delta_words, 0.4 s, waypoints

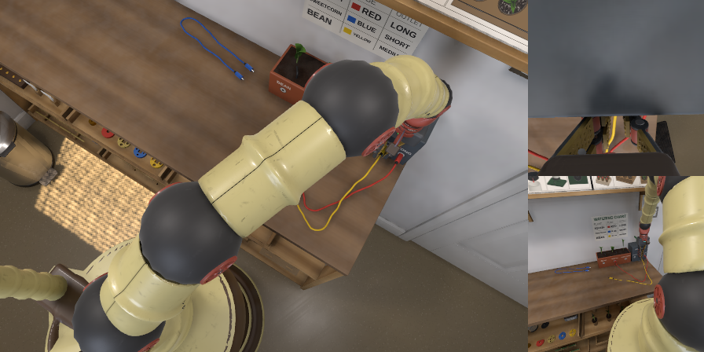R 361 920 410, 0 100 1, 86 1 -51, 12. Base. Camera 986, 3 94 34, 100 -4 0

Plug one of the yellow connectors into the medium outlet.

R left 1 down 2 tipaway 1 tipright 1 close 12 B500500500
